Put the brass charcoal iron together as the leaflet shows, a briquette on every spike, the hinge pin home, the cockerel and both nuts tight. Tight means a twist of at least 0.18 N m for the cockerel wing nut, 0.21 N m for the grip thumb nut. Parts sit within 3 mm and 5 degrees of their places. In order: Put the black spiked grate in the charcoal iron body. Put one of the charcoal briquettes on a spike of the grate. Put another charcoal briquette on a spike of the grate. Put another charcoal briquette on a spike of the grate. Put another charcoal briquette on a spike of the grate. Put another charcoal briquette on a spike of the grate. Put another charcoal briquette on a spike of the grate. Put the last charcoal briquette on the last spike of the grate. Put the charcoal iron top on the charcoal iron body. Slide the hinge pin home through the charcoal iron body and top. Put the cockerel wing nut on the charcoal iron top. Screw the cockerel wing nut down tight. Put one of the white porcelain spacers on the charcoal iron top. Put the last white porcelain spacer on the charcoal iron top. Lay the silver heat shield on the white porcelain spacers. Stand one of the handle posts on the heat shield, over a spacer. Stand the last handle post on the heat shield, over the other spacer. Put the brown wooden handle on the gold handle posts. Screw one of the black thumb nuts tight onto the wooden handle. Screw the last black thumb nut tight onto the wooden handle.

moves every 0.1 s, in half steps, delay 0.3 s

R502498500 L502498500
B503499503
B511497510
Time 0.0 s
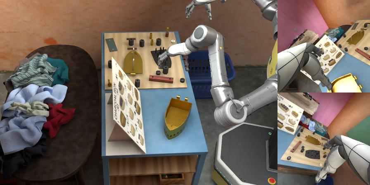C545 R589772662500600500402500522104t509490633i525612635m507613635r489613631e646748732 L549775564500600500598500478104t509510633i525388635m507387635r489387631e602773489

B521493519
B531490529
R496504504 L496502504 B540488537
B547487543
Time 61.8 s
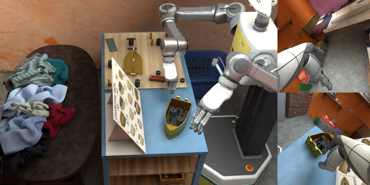C545 R552835589500600497510497401017t515527634i516574635m507547578r489544571e553792703 L566745457500600500572500570104t509510633i525388635m507387635r489387631e665734470

R493500619502496498500
R493500619
R491500618502498498500
R491500618502498498500
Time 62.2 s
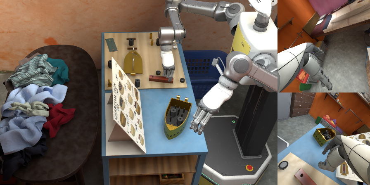C545 R550835613500600498512498401017t515527634i516574635m506546580r489544571e563788725 L566745457500600500572500570104t509510633i525388635m507387635r489387631e665734470

R491498617502496498500
R491498618e570460561
R491500618e569460552
R491500618502498500500e568462546
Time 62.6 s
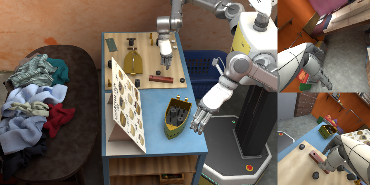C545 R549835638500600498513498401017t515527634i517574635m506546580r489544571e577782744 L566745457500600500572500570104t509510633i525388635m507387635r489387631e665734470

R491500618e566468539
R489500618502498498500e561468532
R491500618502496498500
R491500618
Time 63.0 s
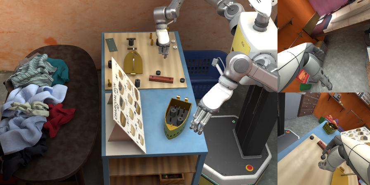C545 R547835662500600498515499401017t515527634i517574635m506546580r489544571e593773756 L566745458500600500572500570104t509510633i525388635m507387635r489387631e665734470

R491500618
R491500617502498500500
R491502606
R493508588502498498500
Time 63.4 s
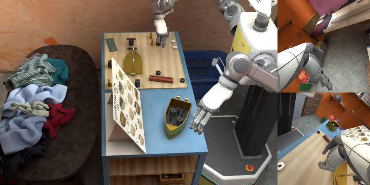C545 R545835686500600499517499401017t515527634i517574635m506546580r489544571e605767762 L566745458500600500572500570104t509510633i525388635m507387635r489387631e664735470

R496524564
R499544538
R501544516
R501524506
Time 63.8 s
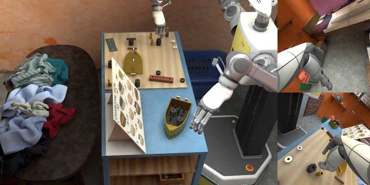C545 R543835708499600499518499402017t515527634i517574635m506546580r489544571e612764764 L566744458500600500572500570104t509510633i525388635m507387635r489387631e664735470

hold
R502498500
hold
hold
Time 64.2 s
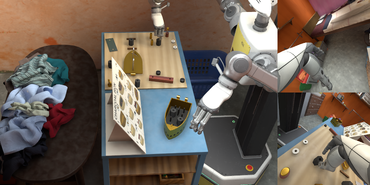C545 R542843713500600500518499402017t515527634i517574635m506546580r489544571e612767764 L566744458500600500572500570104t509510633i525388635m507387635r489387631e664735470

hold
R502498498
hold
hold
hold
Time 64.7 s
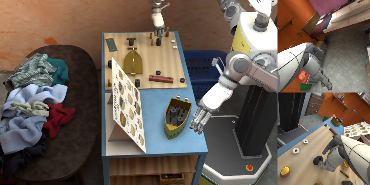C545 R542843713500600500518500402017t515527634i517574635m506546580r489544571e612767764 L566744458500600500572500570104t509510633i525388635m507387635r489387631e664735470

R500508500500502500500t500497500i500502500
R498516500500504500500e494506499
R498526498500504500500e494510499
R498530498e494514499
R502522500e496512499
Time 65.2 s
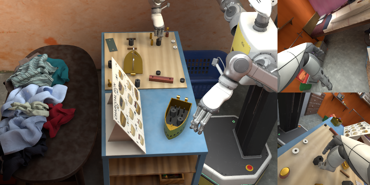C545 R542844713500600500518500402019t515526634i517575635m506547580r489544571e612767764 L566745458500600500572500570104t509510633i525388635m507387635r489387631e664735470

Re500504500
hold
hold
hold
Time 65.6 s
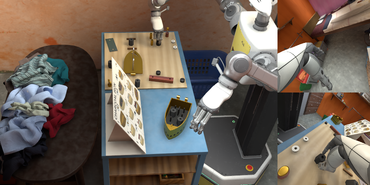C545 R542849713500600500516500401021t514525634i517576635m506547580r489544571e611769764 L566744458500600500572500570104t509510633i525388635m507387635r489387631e665733470

Rt500502500i499499500
Rt501505500i500496500
Ri500496500
Rt501504500i500495500
Rt501503500i500496500
Rt501503500i500495500
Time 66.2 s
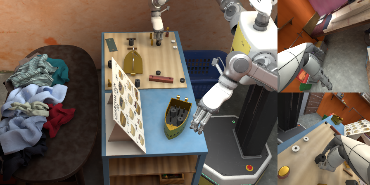C545 R542849713500600500516500401016t515528634i517574635m506547580r489544571e611769764 L566744458500600500572500570104t509510633i525388635m507387635r489387631e665733470

Ri500496499
Rt500510498i501489497m500500497r500500498
Rt501517495i502483494r500500497
Rt502519494i503482494m500500496r500500497
Rt502521494i503481494m500500497r500500497
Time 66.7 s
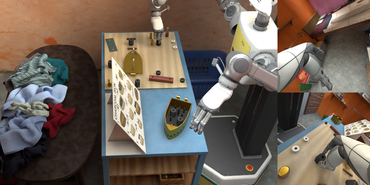C545 R542849713500600500516500401013t515530634i517571636m506547580r489544571e611769764 L566744458500600500572500570104t509510633i525388635m507387635r489387631e665733470

Rt502520494m500500497r500500497
Rt501520494m500500497r500500497
Rt502520494m500500497r500501497
R500496500t502520494m500500497r500501497
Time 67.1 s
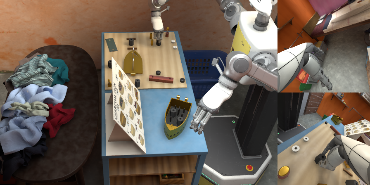C545 R542849713500600500516500401011t515531634i517569635m506547576r489544568e611769764 L566744458500600500572500570104t509510633i525388635m507387635r489387631e665733470

R500488500t502520494m500500497r500501497
R503478496t502520494m500500497r500501497
R503456486t502520494m500501497
R503438472t502520494r500501499
